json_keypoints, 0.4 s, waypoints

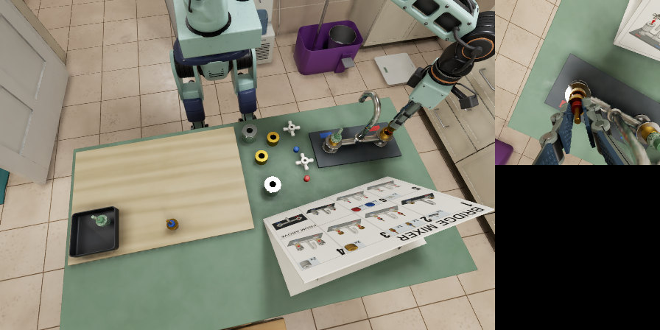R 488 486 1012, 0 1 -100, 66 -75 0, 17. Base. Camera 804 -32 1639, -39 8 -92, 20 98 1
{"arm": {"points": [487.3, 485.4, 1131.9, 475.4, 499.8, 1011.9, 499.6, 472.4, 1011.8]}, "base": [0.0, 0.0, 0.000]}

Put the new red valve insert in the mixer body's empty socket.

{"arm": {"points": [487.4, 485.2, 1104.4, 478.1, 496.8, 984.4, 497.2, 475.2, 984.3]}, "base": [0.0, 0.2, 0.000]}
